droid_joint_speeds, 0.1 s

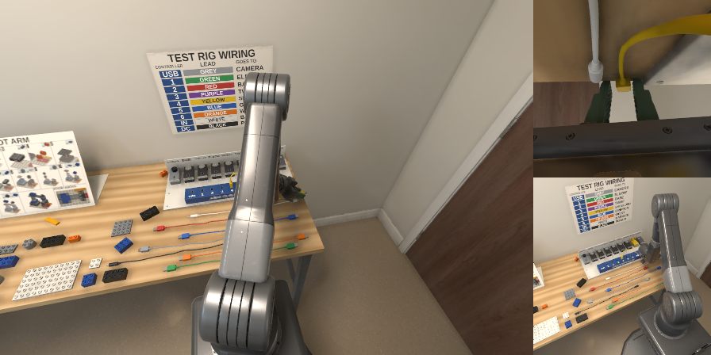R joints 20 65 102 -111 42 -16, 536 -294 16, 16 -72 -67, 98 22 0, 25. Torso joints 530. Base. Head -12 44. Camera -88 -18 755, 70 -15 -70, -21 -98 0

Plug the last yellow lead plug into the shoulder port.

[0.01, 0.00, -0.03, 0.02, -0.01, -0.03, 0.77, 0.000, 0.000, 0.000, 0.00, 0.00, 0.00]
